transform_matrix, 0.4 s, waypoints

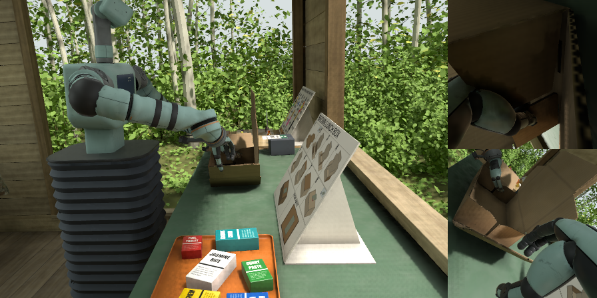R 470 -302 135, 10 25 -96, 35 90 26, 51, tips 13 8 104, 18 71 105, 3 71 105. L 495 119 46, 85 17 -50, -16 98 5, 0, tips 13 -35 104, 18 -43 104, 6 -44 105. Base. Camera 555 -1359 434, -8 97 -24, 100 7 -6
right matrix: -0.931 0.351 0.096 0.470 0.364 0.898 0.246 -0.302 0.000 0.264 -0.965 0.135; gripper: 0.051; thumb: 0.013 0.008 0.104; index: 0.018 0.071 0.105; middle: 0.003 0.071 0.105
left matrix: -0.499 -0.165 0.851 0.495 -0.038 0.985 0.169 0.119 -0.866 0.052 -0.498 0.046; gripper: 0.000; thumb: 0.013 -0.035 0.104; index: 0.018 -0.043 0.104; middle: 0.006 -0.044 0.105
base: 0.000 0.000 0.000

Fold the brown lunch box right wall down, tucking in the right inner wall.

right matrix: -0.925 0.363 0.108 0.469 0.379 0.889 0.257 -0.313 -0.002 0.279 -0.960 0.125; gripper: 0.050
left matrix: -0.478 -0.166 0.862 0.496 -0.033 0.985 0.171 0.120 -0.878 0.053 -0.476 0.043; thumb: 0.019 -0.072 0.079; index: 0.015 -0.020 0.089; middle: 0.004 -0.031 0.097
